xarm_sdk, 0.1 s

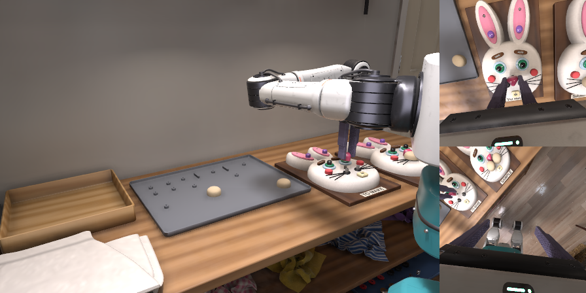R 371 -32 1091, 0 0 -100, 0 -100 0, 128. L 425 308 860, 0 0 -100, 81 -59 0, 31. Base. Camera -638 216 1238, 84 43 -33, 45 -89 -3
right.set_servo_cartesian([371.1, -32.0, 1091.0, 180.0, 0.0, 0.0])
right.set_gripper_position(850)
left.set_servo_cartesian([424.9, 307.7, 859.6, -180.0, -0.1, 53.7])
left.set_gripper_position(205)
base.move(0.0, 0.0, 0.0)

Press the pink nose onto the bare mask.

right.set_servo_cartesian([370.7, -32.1, 1090.9, 180.0, 0.0, 0.0])
left.set_servo_cartesian([424.9, 307.7, 859.6, -180.1, -0.1, 53.5])
left.set_gripper_position(144)
